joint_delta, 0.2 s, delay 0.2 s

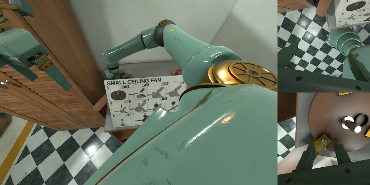R joints 94 39 -115 83 113 -76 80, 522 -265 892, 0 -1 -100, -27 -96 1, 40. L joints 120 12 -89 92 154 -117 58, 404 -4 1208, 0 0 -100, -89 -46 0, 110. Torso joints 367. Base. Head -46 54. Camera 107 -52 1393, 40 -42 -81, -72 -70 0

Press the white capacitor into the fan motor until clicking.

R583540489565552447527503 L502499500499502499500500 T499 B500500500
